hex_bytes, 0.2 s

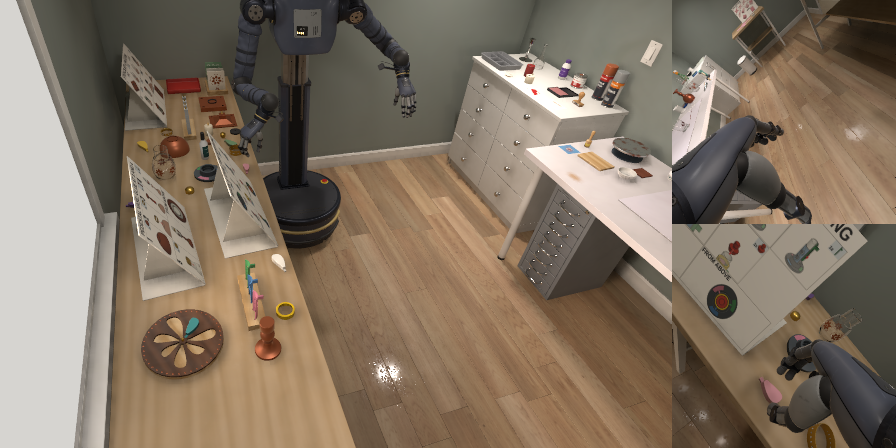R -281 1033 1646, 1 100 0, -78 1 -63, 40, tips 15 19 124, 24 74 125, 6 74 125, -10 40 66, -21 39 59. L 364 918 1906, 0 100 0, -29 0 96, 96, tips 15 12 123, 21 -106 124, 4 -106 125, -13 -107 122, -28 -104 102. Base. Camera 1890, 5 65 76, 100 -7 0

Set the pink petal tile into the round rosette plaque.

7758588B67FB7FC96795F800800800800800800800800800800800800800800800800800800800800800000800800800800800800800800800800800800800800800800800800
